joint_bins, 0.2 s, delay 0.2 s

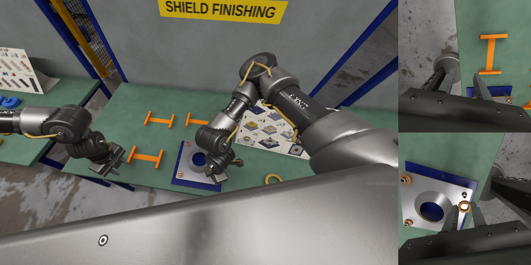R joints 82 3 -123 132 -69 -29 116, 274 -106 141, 0 1 -100, -99 -17 0, 29. L joints 91 42 -118 132 -69 -18 51, 362 279 192, 0 0 -100, 82 -57 0, 42. Torso joints 941. Base. Head -10 58. Camera 118 -12 772, 52 -9 -85, -17 -98 0

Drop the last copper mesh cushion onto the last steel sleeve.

123 130 126 123 129 124 122 0 128 128 128 128 128 128 128 96 128 128 128 128 128 128
